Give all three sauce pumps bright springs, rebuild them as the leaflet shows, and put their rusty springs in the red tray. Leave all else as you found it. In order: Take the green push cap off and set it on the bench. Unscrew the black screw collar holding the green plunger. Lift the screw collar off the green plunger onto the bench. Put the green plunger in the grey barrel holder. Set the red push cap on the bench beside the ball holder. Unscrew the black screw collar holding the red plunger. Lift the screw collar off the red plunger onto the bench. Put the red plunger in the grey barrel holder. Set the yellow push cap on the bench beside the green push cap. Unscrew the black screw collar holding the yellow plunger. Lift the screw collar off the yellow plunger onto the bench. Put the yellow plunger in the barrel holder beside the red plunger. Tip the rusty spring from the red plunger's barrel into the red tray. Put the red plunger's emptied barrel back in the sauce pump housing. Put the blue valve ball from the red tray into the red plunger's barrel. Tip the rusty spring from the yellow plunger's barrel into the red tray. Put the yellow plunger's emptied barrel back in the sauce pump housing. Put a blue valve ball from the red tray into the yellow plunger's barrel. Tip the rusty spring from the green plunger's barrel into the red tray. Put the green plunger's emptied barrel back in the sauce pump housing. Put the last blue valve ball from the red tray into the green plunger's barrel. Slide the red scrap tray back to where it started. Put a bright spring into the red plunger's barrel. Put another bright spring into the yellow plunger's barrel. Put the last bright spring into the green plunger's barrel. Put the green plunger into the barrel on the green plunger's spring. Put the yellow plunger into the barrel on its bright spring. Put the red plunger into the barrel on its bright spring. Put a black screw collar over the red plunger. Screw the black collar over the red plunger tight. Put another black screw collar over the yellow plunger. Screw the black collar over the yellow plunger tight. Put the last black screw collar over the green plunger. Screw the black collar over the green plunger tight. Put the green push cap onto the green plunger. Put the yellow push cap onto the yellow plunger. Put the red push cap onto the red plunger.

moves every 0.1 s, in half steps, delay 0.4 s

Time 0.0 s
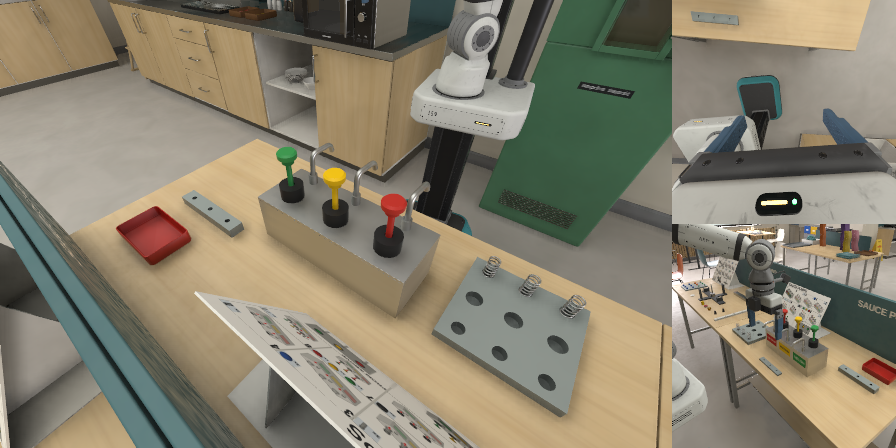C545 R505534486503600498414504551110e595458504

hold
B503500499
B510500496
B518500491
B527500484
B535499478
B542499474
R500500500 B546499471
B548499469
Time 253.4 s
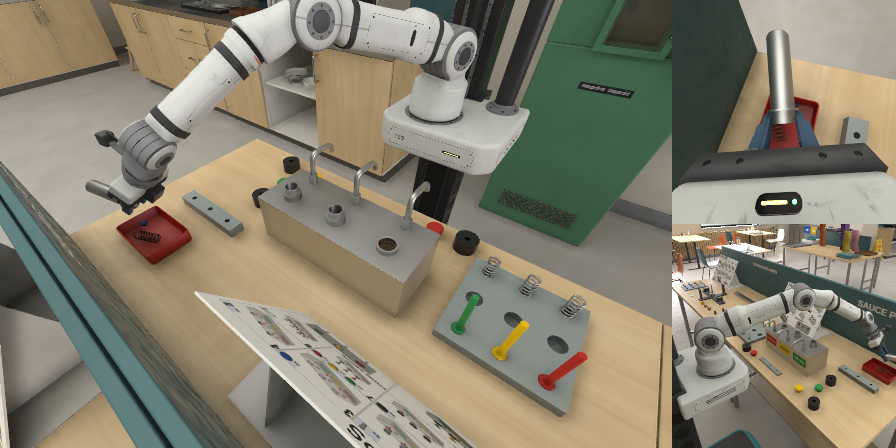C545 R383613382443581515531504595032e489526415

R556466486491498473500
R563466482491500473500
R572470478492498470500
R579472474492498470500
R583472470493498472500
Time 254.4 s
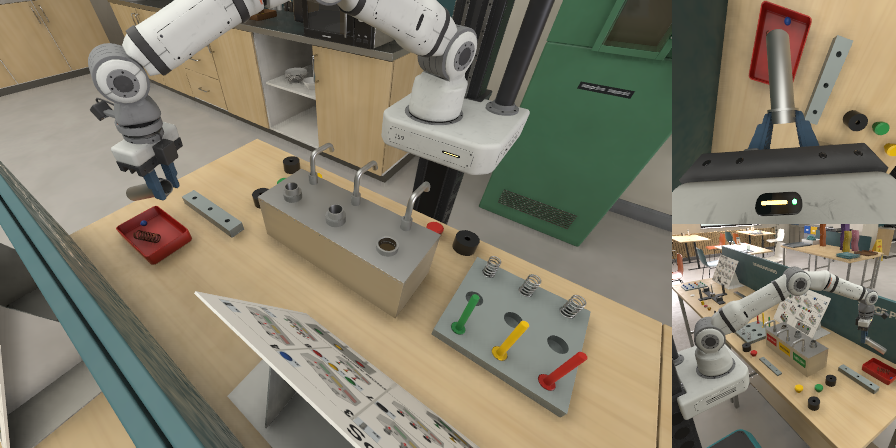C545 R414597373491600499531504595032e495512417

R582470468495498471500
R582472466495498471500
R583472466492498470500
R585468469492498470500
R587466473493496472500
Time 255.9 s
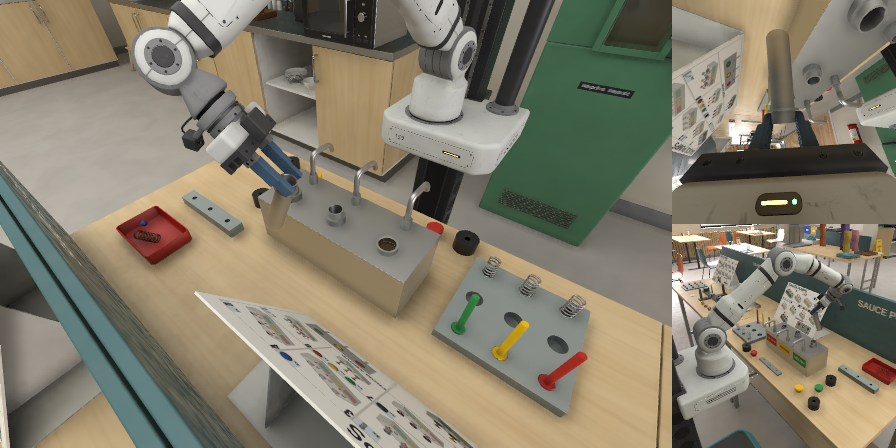C545 R486577349564575483524501597032e512495412

R587484491497498479500
R572492491497498481500
R548502494498498487500
R530510497500498491500
R520516499
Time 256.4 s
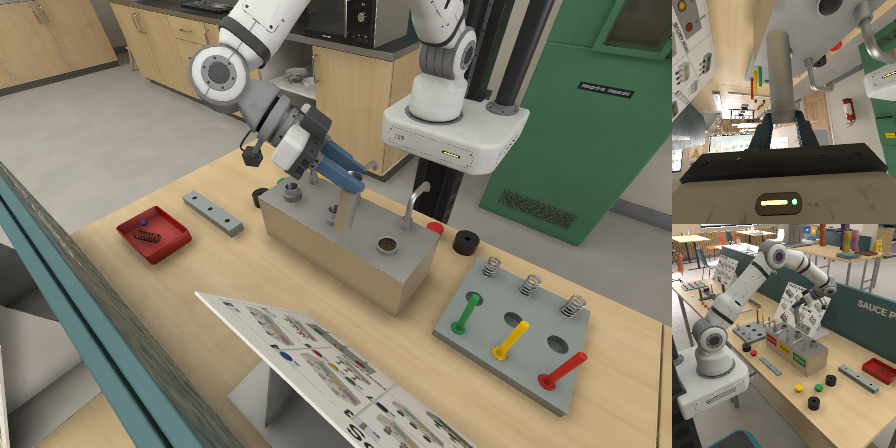C545 R515571344581556483521500598032e522489410

R515522499501500497500
R512524501498500496500
R507522501498500496500
R503512501
hold
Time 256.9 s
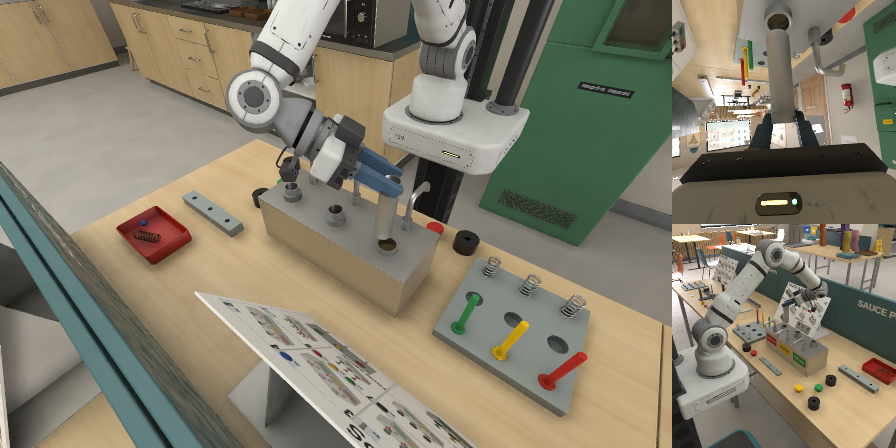C545 R526573343586549483520500598032e523490407

R501498502
hold
hold
hold
R501500502
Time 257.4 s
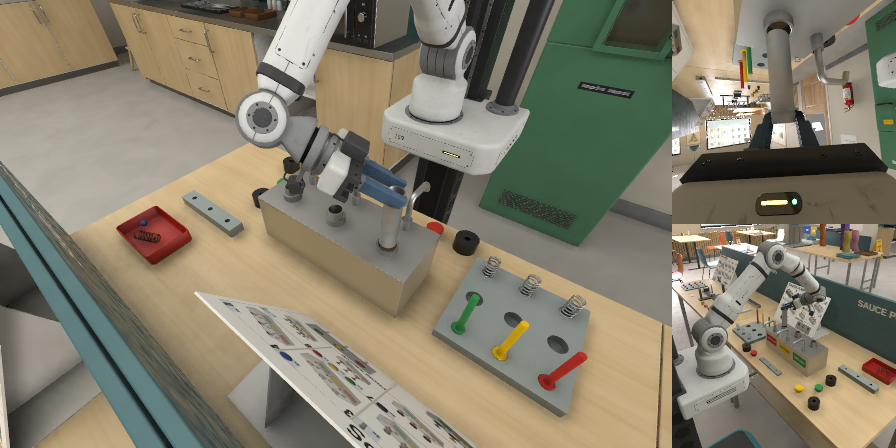C545 R527577343586547483520500598032e523491406

R502502504
R502504504
hold
R499502503
R499504503
R501506502
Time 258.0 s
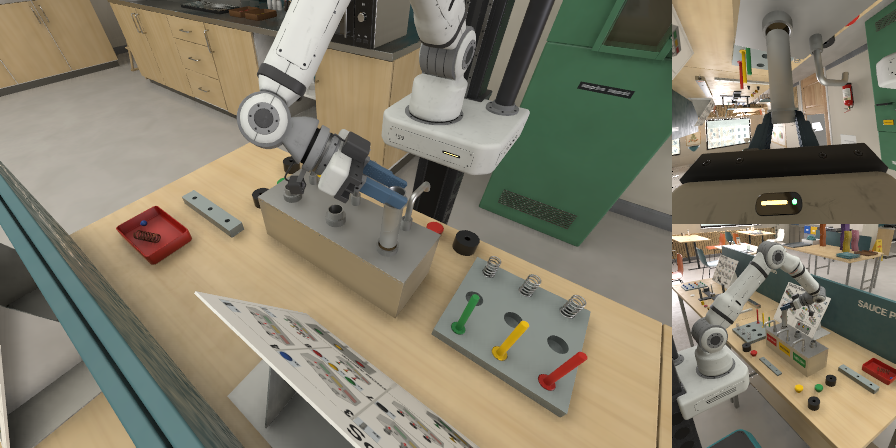C545 R527578343586547483520500598032e523491406

R500506500
R502506499
R501506502
R501506502
R500506500
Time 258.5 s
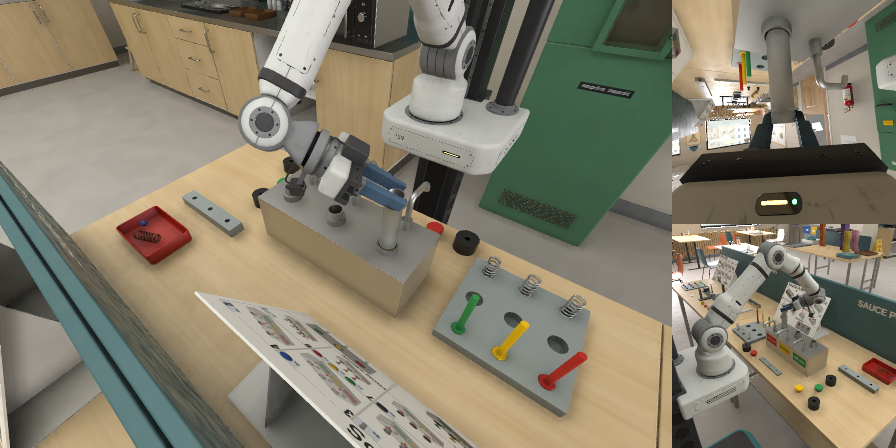C545 R527580343586547483520500598032e522492406

R500504500
hold
hold
R501508502
R501522502
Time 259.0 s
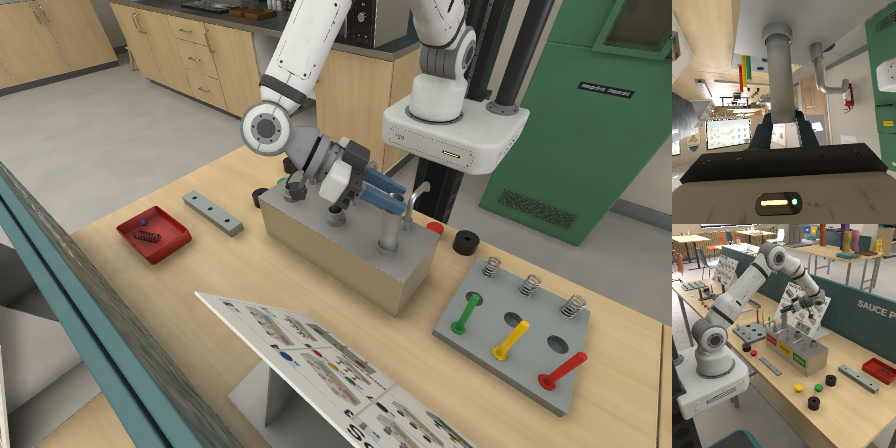C545 R527582343586547483520500598032e522493405

R500528500
R498526501
R500526500
R500526500
R500526500
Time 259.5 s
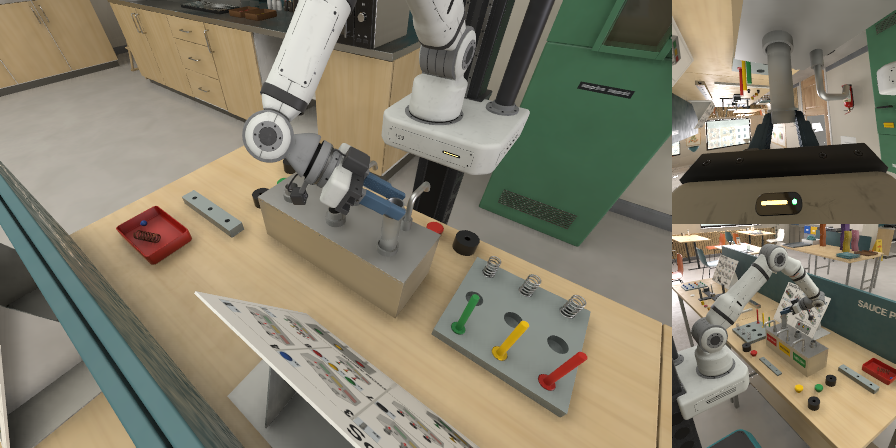C545 R527586343586547483520500598032e521495404

R501528502
R501528502
R498528501
R498528501
R499526503
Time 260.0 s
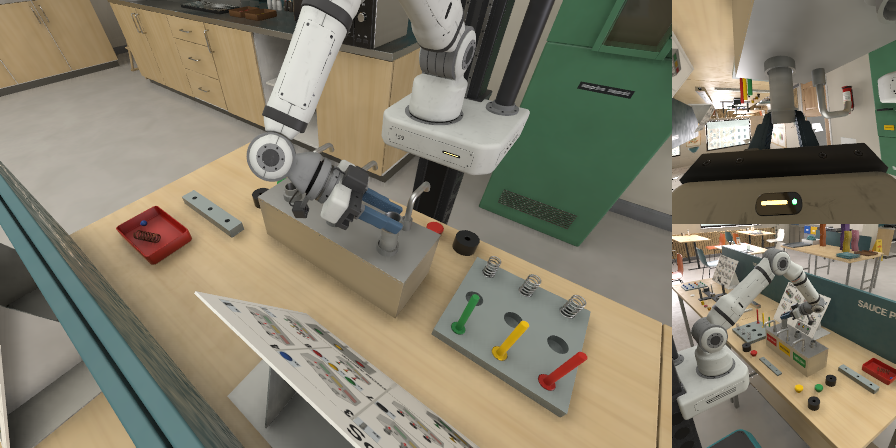C545 R527594343586547483520500598032e519500401

R501522502
R500516500
R500512500
R501508502
R501508502
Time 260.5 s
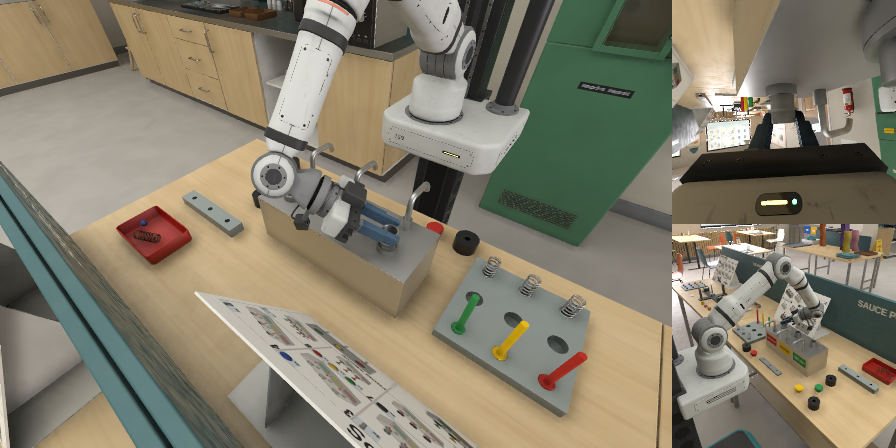C545 R527601343586547483520500598032e516504399

R500508500
hold
hold
R500502500
R501504502
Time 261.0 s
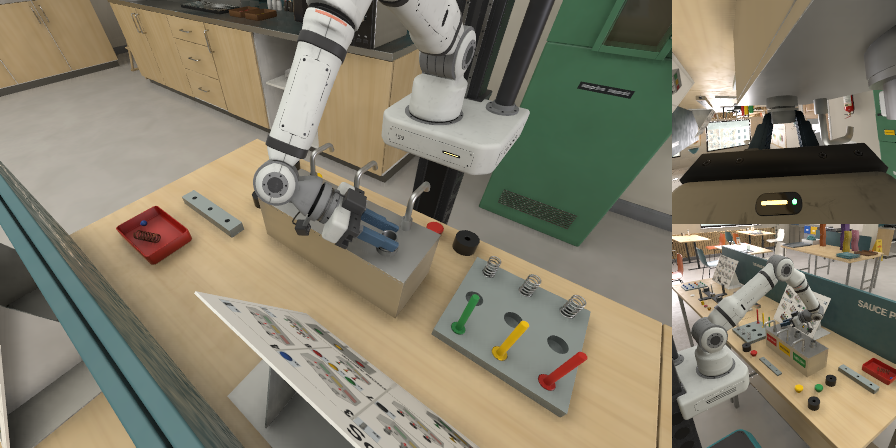C545 R527604343586547483520500598032e516506398

hold
hold
R503506501501500502519
hold
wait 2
R500498500500500500500
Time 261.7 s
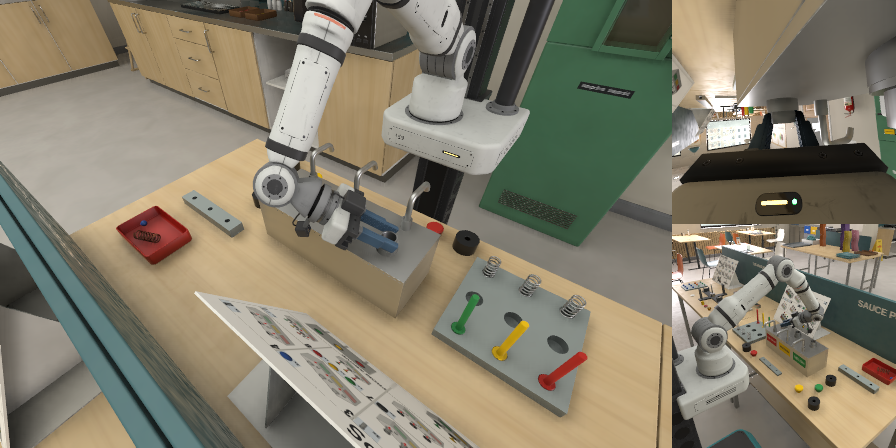C545 R527604343587547482520500598032e515507398

hold
hold
hold
hold
R498482501
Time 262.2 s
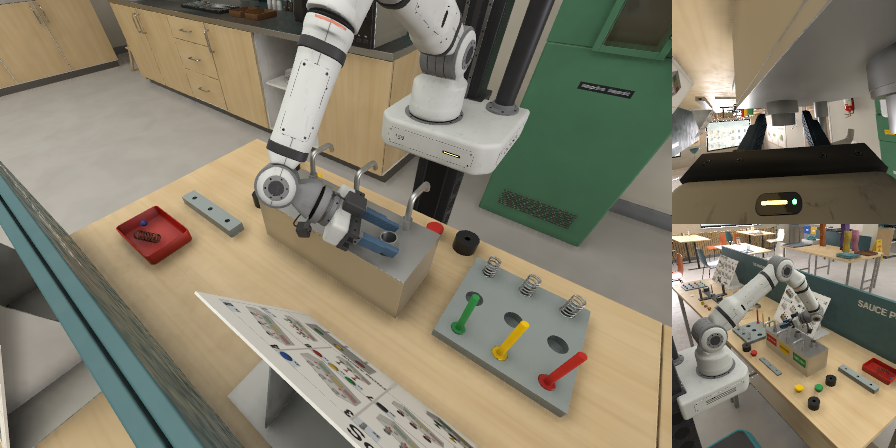C545 R528605343587547483520500598051e515507398

R495464503500500500480
R487454506501500502500
R478456509502502504500
R453470514504506512500
R431488523506508517500
R413500527508510521500
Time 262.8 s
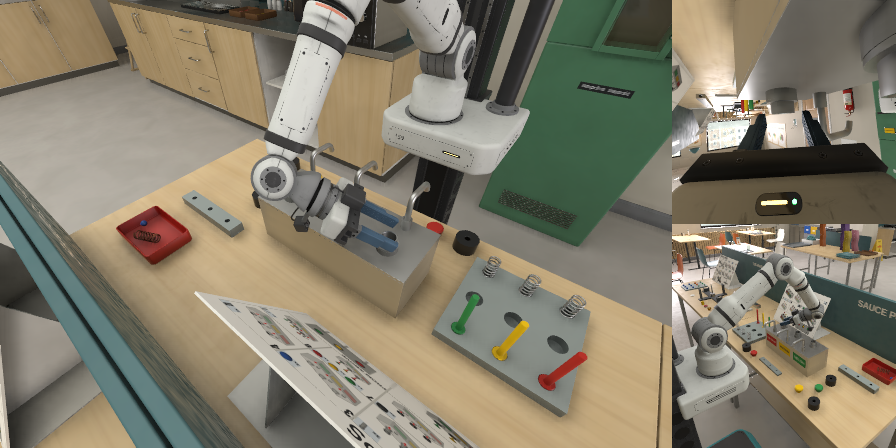C545 R526599344586548483520500598046e516503400

R402506528509510522500
R398508528508510525500
R400508532509510527500
R399508534511512526500
R398508533511512526500
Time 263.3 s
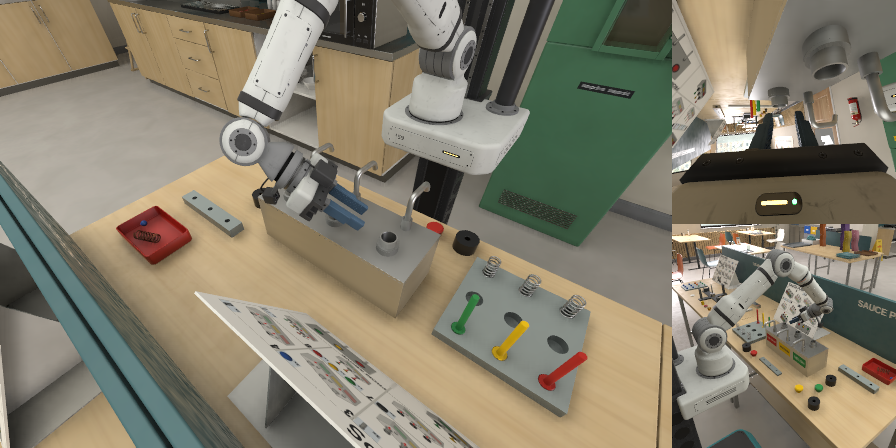C545 R509595349578559480527498596031e514499406

R398510533509510527500
R401510534508510525500
R401508534510512524500
R400506532511512526500
R401508534509512527500
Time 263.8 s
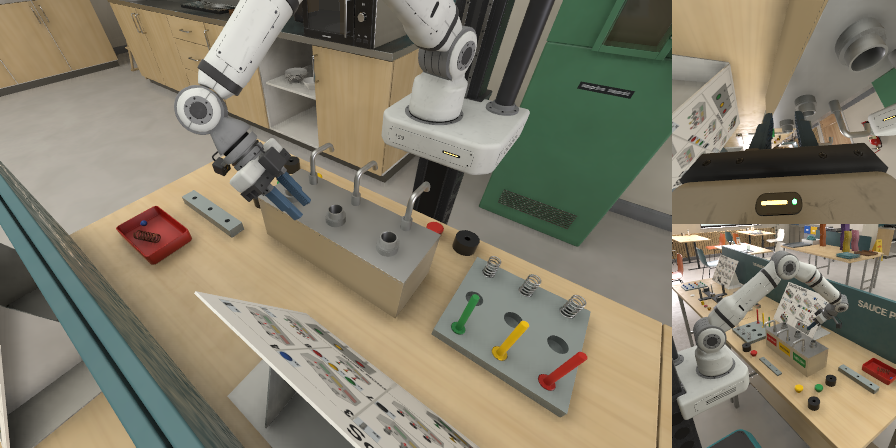C545 R479598359557579479538498592031e506499415

R400510536509512527500
R401512535510510524500
R405516534510510524500
R409526532510510524500
R409534532511510522500
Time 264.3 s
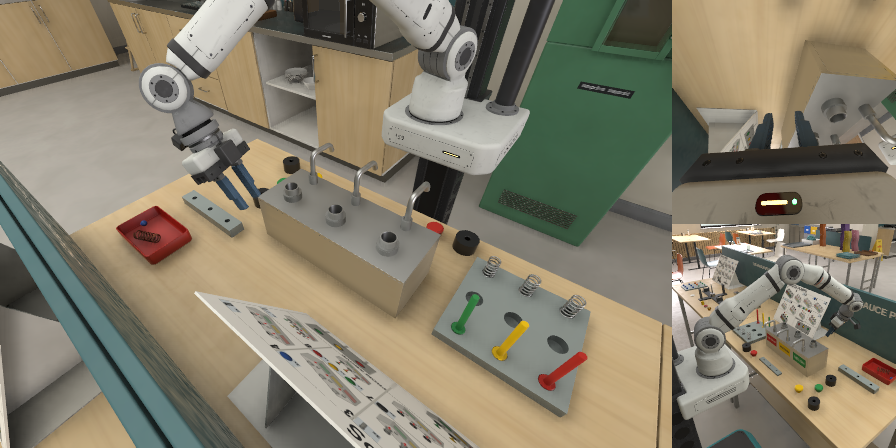C545 R451600368535592481548500587031e500502420

R411546528510512520500
R415556526511512517500
R421558526511510517500
R424560522511510517500
R429560519510510515500
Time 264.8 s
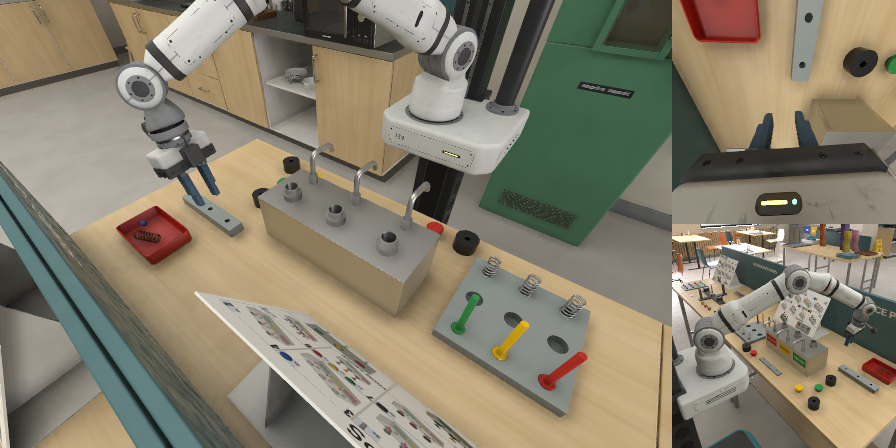C545 R426607377514598487557502582031e492513422

R438556515509508513500
R458548510506504508500
R479542506503502505500
R493540504
R500538500
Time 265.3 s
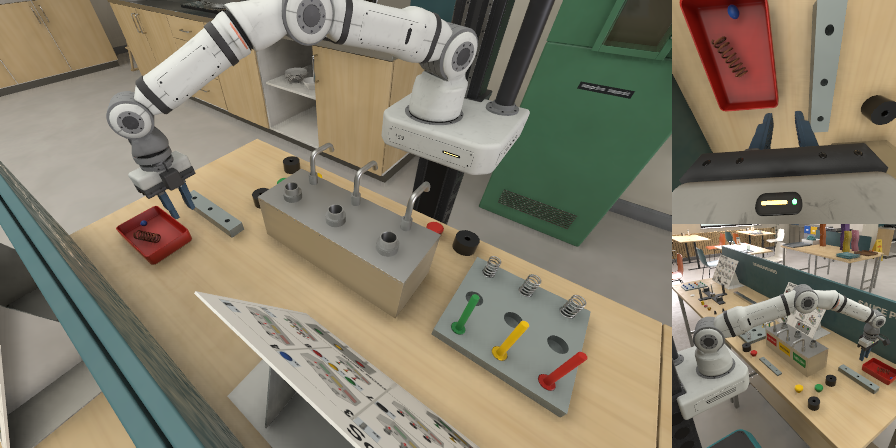C545 R407621383501600495563503577031e485529422

R502536499
R502530499
R500516500
hold
hold
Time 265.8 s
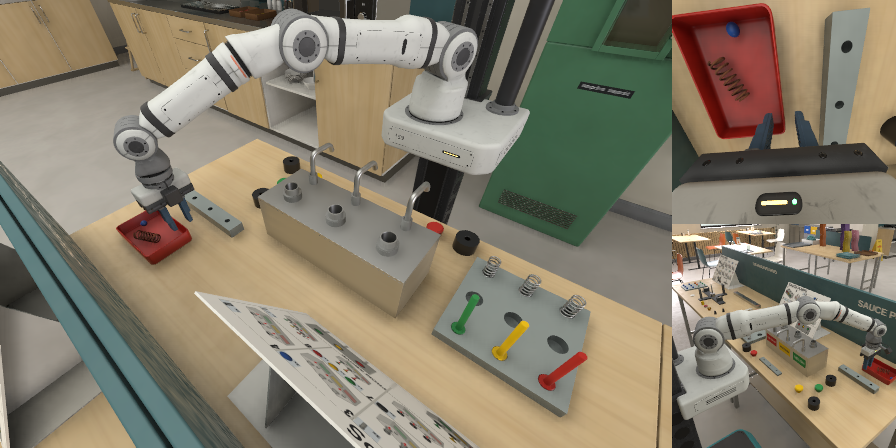C545 R403633384498600497564504576031e482542421

hold
R500500500500500500470
hold
hold
hold
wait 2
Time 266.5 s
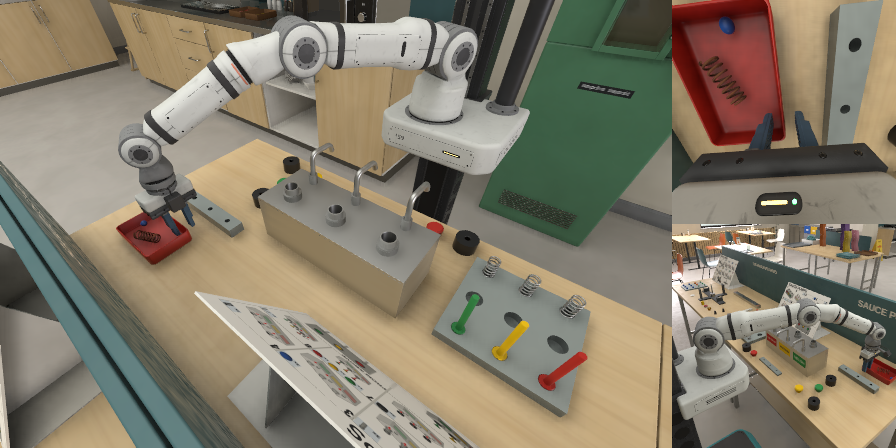C545 R403636384498600497564504576031e481544421

R506500499
R514498497
R520498495
R521498492
R521500494
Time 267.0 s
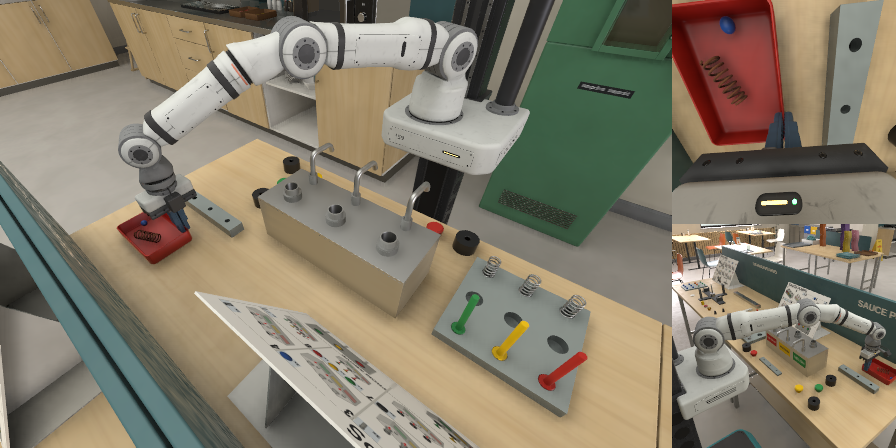C545 R403636384498600497564504576002e481544421

R521498497
R520498495
R521498492
R521498492
R521498494
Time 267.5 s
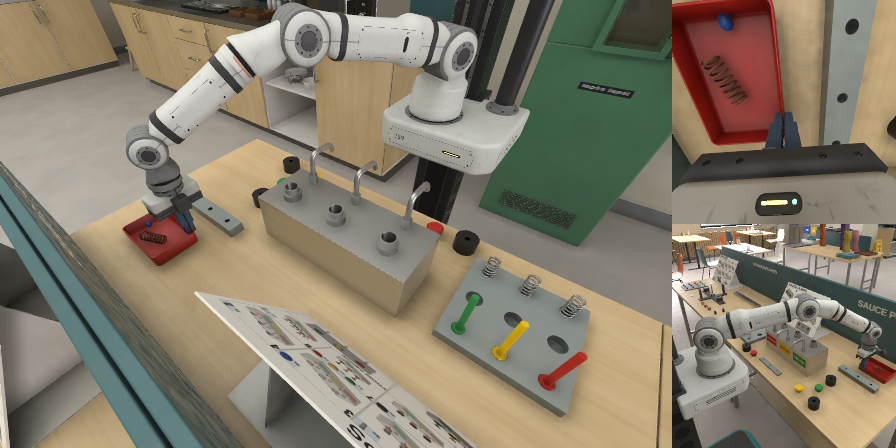C545 R408636382497600497564504576002e484536420

R521500492
R522500491
R522500491
R521498492
R521498492
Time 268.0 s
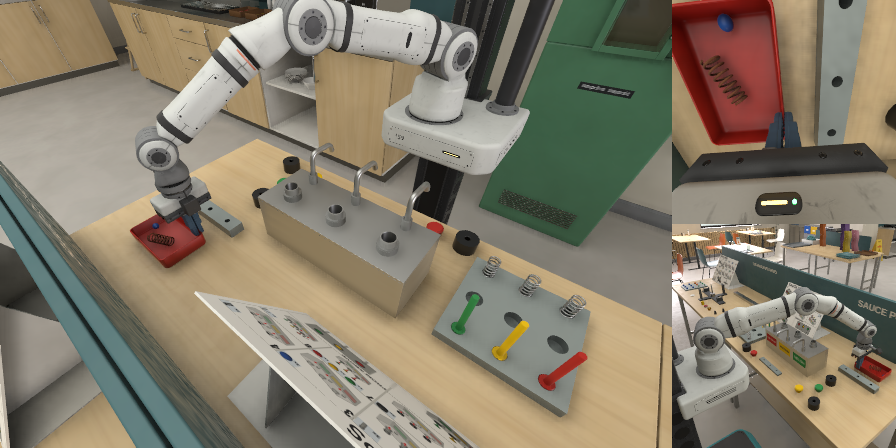C545 R414636380498600497564504576002e486531418

R521498492
R521498494
R521500494
R521500492
R521500492
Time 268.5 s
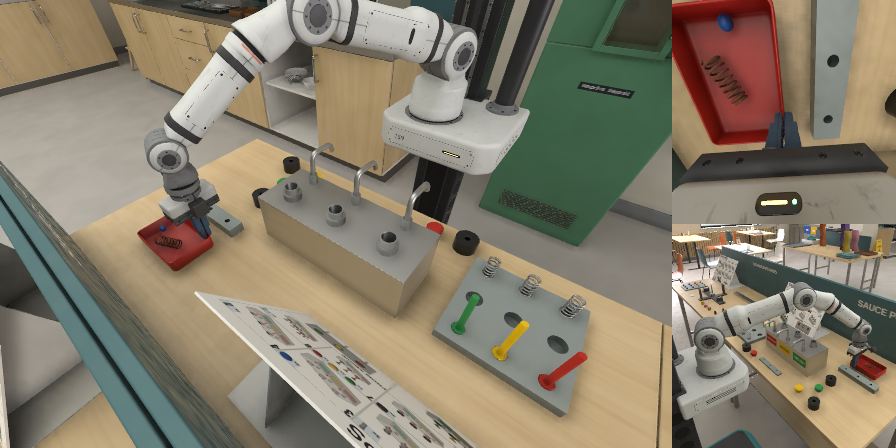C545 R419636378498600497564504576002e488528417

R521498492
R521498494
R521498494
R521498492
R521498492
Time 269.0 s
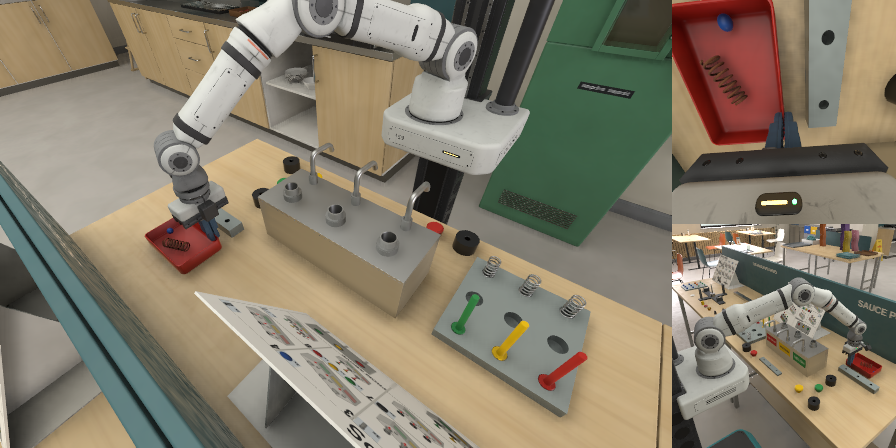C545 R424636376497600497564504576002e490524415

R521500492
R521500494
R521500494
R521498494
R521498492
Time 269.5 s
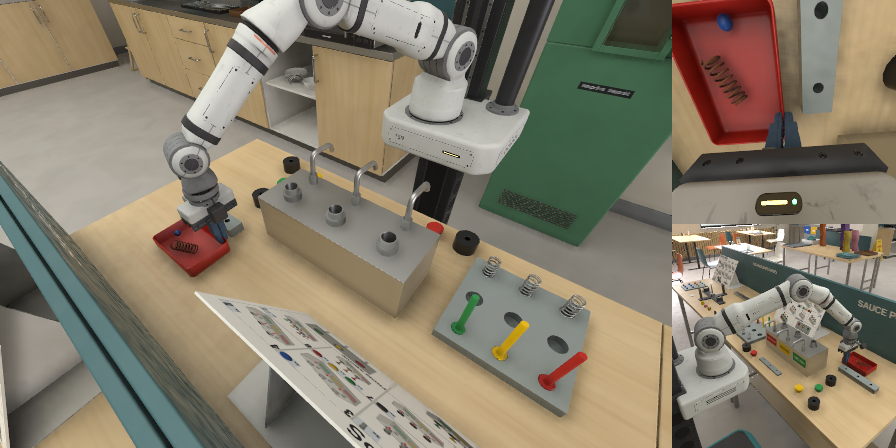C545 R431635374498600497564504576002e493520413

R519498493
R519498493
R517498494
R513500496
R507500496
